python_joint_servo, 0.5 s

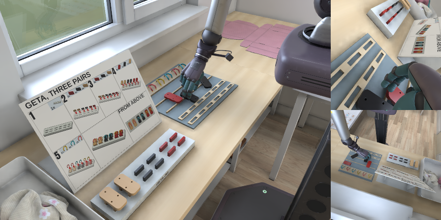R joints 18 74 -4 92 -111 -46 4, 470 -43 50, 15 0 -99, 2 100 1, 52, tips 15 13 124, 23 80 125, 6 80 125, -10 40 66, -22 39 60. Torso joints 864. Base. Camera 58 839 703, 41 -67 -61, -85 -52 0
arm.servo_j([0.321, 1.291, -0.074, 1.610, -1.929, -0.795, 0.076])
arm.gripper.move(0.052)
arm.move_thumb(0.015, 0.013, 0.124)
arm.move_index(0.023, 0.080, 0.125)
arm.move_middle(0.006, 0.080, 0.125)
arm.move_ring(-0.010, 0.040, 0.066)
arm.move_little(-0.022, 0.039, 0.060)
torso.move(0.864)
base.move(0.000, 0.000, 0.000)

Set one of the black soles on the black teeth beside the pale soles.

arm.servo_j([0.332, 1.354, -0.068, 1.555, -1.914, -0.792, 0.060])
arm.move_thumb(0.015, 0.014, 0.124)
arm.move_index(0.023, 0.080, 0.126)
arm.move_middle(0.006, 0.081, 0.125)
arm.move_little(-0.021, 0.039, 0.059)
